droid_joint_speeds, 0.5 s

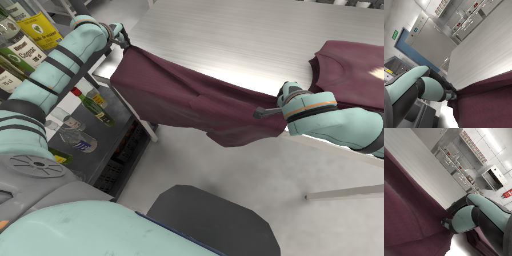R joints 72 47 -65 127 60 -115 125, 505 -81 55, 24 0 -97, 97 0 24, 0, tips 13 37 102, 17 49 105, 5 48 105. L joints 28 68 -6 88 54 -56 50, 614 526 60, 32 10 -94, -90 -28 -34, 0, tips 12 -33 106, 18 -43 106, 3 -39 106. Torso joints 179. Base. Head 22 52. Camera 166 30 455, 39 23 -89, 37 -93 -8

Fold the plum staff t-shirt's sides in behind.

[0.00, 0.00, 0.00, 0.01, 0.01, -0.02, 0.01, 1.00, 0.000, 0.000, 0.000, 0.000, 0.000, 0.000, 0.000, 0.000, 0.000, -0.01, 0.01, 0.01, 0.02, 0.00, 0.00, 0.01, 0.99, 0.000, 0.000, 0.000, 0.000, 0.000, 0.000, 0.000, 0.000, 0.000, 0.000, 0.283, -0.002, -0.007, 0.00, 0.00]
